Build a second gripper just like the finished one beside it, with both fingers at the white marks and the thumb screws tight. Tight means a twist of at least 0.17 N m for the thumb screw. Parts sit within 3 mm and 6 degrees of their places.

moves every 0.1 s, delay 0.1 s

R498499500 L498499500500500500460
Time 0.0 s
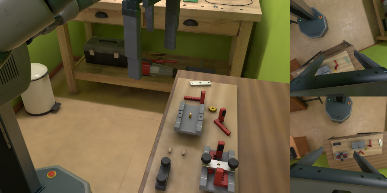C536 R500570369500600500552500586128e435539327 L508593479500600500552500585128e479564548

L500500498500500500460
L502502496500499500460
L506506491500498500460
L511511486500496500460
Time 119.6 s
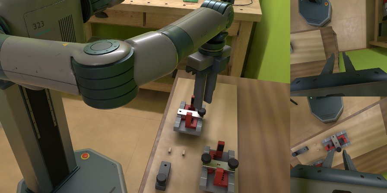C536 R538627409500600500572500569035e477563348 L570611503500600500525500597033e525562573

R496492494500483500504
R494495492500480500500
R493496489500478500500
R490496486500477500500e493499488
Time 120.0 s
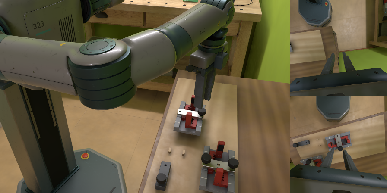C536 R536625407500600500555500583039e476563346 L570611503500600500525500597033e525562573

R489497483500476500500
R487497481500476500500
R486497479500476500500
R485497477500476500500
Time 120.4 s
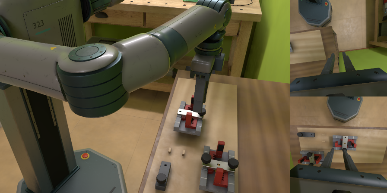C536 R533624401500600500530499595039e472563340 L570611503500600500525500597033e525561573

R485498475500476500500
R484499474500476500500
R484499474500476500500
R483498474499476500500
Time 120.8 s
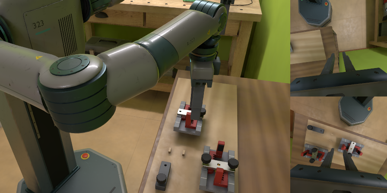C536 R528624392501600501502499600039e467564332 L570611503500600500525500597033e525561573

R483498474499475500500
R483498475500475500500e483501481
R484499476500476500500
R484499475500476500500
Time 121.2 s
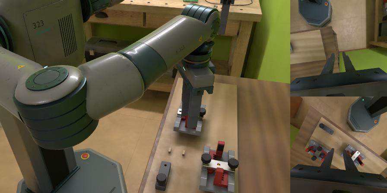C536 R523624384501600500473500596039e461564325 L570611503500600500525500597033e525562573

R483500474500476500500
R481501471500476500500
R480502469499476500500
R479504468499476500500
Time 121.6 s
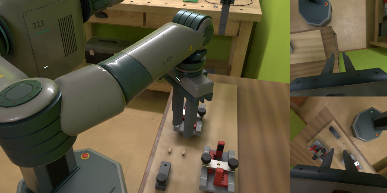C536 R517624375501600500447500585039e453566318 L570611503500600500525500597033e525562573

R479506468499475500500
R479507469500476500500
R480508470500476500500
R482509473500476500500
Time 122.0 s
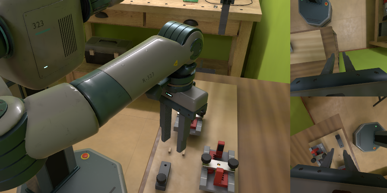C536 R511626364501600500426501567039e444569310 L570611503500600500525500597033e525562573

R484510477500477500500
R487511481500478500500
R490512485499480501500e489505493
R493513490499482500500 Le502502498
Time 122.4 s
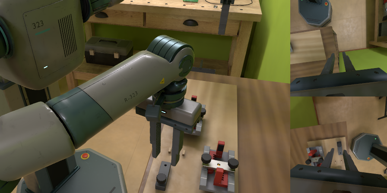C536 R506630357501600500411500545039e438572306 L570611503500600500525500597033e525561573

R495515494499486500500
R496519496500489500500
R498522496500492500500
R498524497500493500500
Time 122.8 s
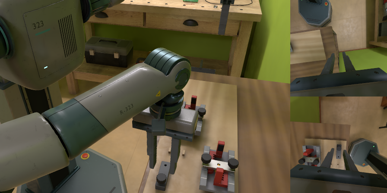C536 R505636355500600500405500531039e436575305 L570611503500600500525500597033e525562573

R499523497500495500500
R499519499500496500500
R499516499500497500500
R498511500
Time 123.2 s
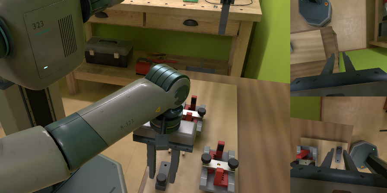C536 R505644355500600500403500526039e436580305 L570611503500600500525500597033e525562573

R498507500500498499500
R498504500
hold
R499500500500500500500
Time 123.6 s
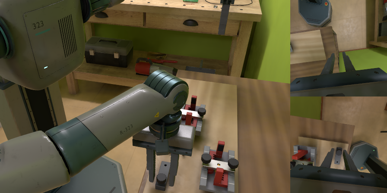C536 R505646355501600500403501524039e435581305 L570611503500600500525500597033e525562573

hold
hold
hold
R498498500
R498497500500500501500
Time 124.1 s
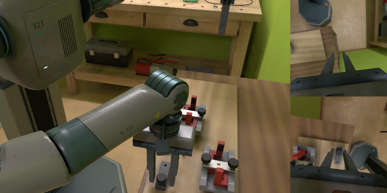C536 R505646355500600500403500525039e436581305 L570611503500600500525500597033e525562573

hold
R498498500
hold
R498499500500500500497
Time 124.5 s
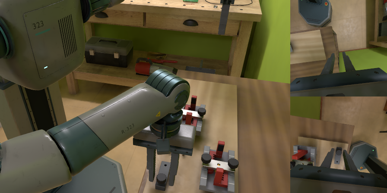C536 R505645355499600500403499525039e436580305 L570611503500600500525500597033e525562573

hold
R499499499500500500497
hold
R499499500500500499497
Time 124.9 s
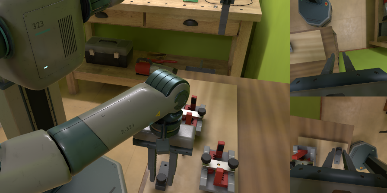C536 R505645355499600500403499525033e436580305 L570611503500600500525500597033e525562573

hold
R498500500500500500497
hold
R499500500500500500497
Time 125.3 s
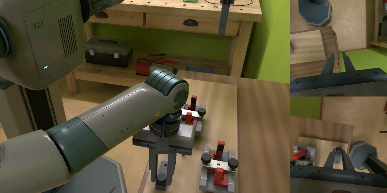C536 R505645355500600500403500525027e436580305 L570611503500600500525500597033e525562573

R499499500
R499499500500500500497
hold
hold
hold
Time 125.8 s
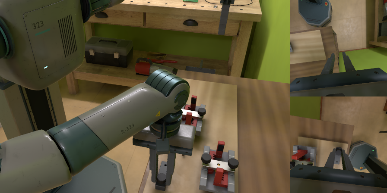C536 R505645355499600500403499525024e436580305 L570611503500600500525500597033e525562573

R499495500500499499500 Le502505497
R499491500500497499500
R499487500500495499500
R500485499500495499500
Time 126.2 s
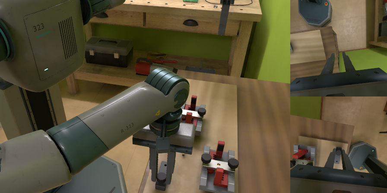C536 R505643355500600500402500522024e436580305 L570611503500600500525500597033e525564573

R499486500500495499500
R499486500501494499500
R499482505501490500500
R500477509500485500500
